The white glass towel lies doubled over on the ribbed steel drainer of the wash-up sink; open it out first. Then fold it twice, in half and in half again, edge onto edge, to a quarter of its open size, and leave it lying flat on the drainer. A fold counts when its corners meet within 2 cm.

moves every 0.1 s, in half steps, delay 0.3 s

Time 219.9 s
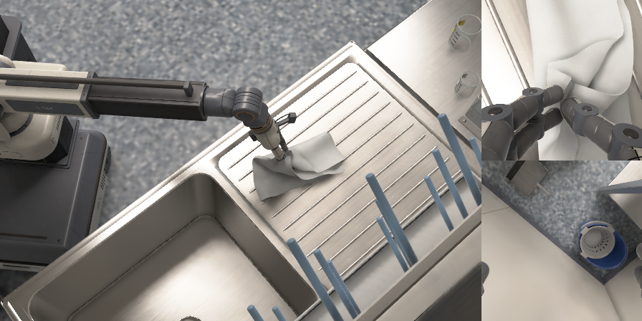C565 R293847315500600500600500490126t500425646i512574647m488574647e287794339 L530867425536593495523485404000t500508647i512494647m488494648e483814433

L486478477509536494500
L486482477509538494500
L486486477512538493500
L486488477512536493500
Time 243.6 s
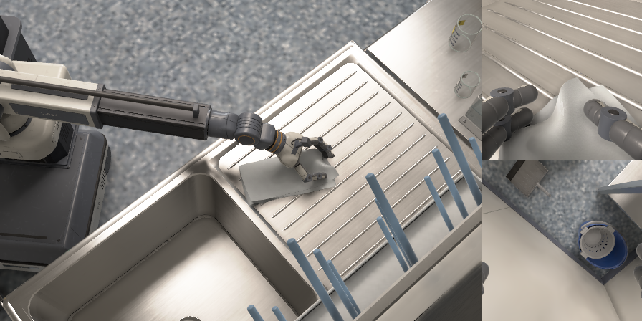C565 R293847315500600500600500490126t500425646i512574647m488574647e287794339 L559874418583553482475507403042t500528643i512471645m488467646e483841433

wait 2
Lt500505501i500495501m500497501
L499496502t500514501i500485501m500488501
Lt500519501i500480501m500483501
Lt500517500m500484500
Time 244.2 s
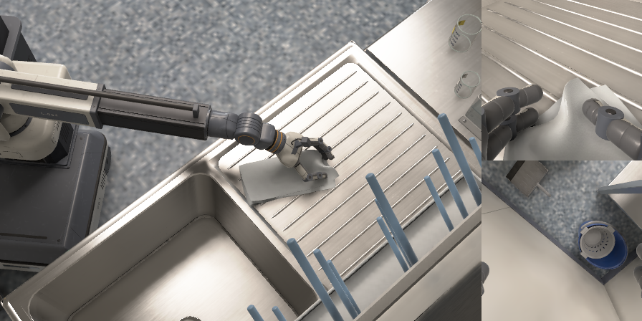C565 R293847315500600500600500490126t500425646i512574647m488574647e287794339 L559874418583553482475507403036t500527644i512475646m488472646e483841433

Lt500513500m500487500
Lt500509499m500492499
Lm500498500
Lm500502500
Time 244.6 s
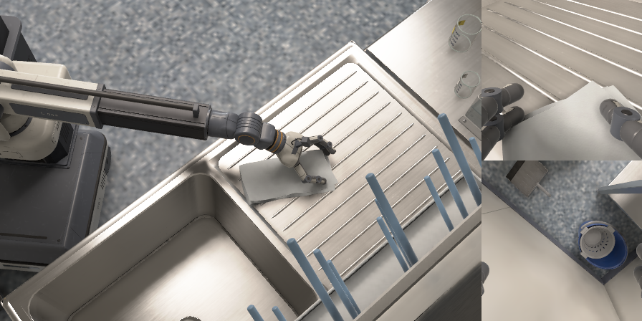C565 R293847315500600500600500490126t500425646i512574647m488574647e287794339 L559874418583553482475507403071t500545646i512457647m488457647e483841434

hold
Lt500500501
Lt500499501
Lt500498501
Lt500497500
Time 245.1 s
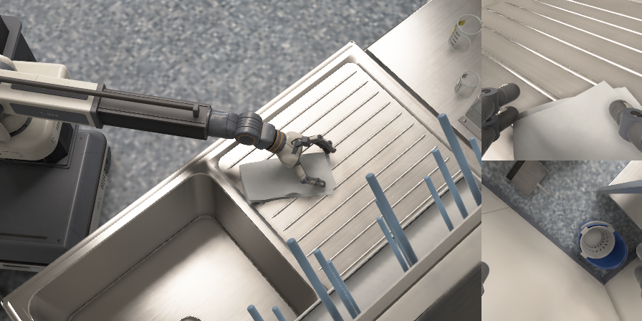C565 R293847315500600500600500490126t500425646i512574647m488574647e287794339 L559874418583553482475507403079t500551645i512455647m488454647e483841434

Lt500497500
Lt500497500
Lt500497500i500502500m500503500
Lt500494500i500505500m500505500
Lt500491500i500508500m500508500
L497496501
Lt500493499i500506499m500506499
Li500505499m500505499
Lt500497500m500504500
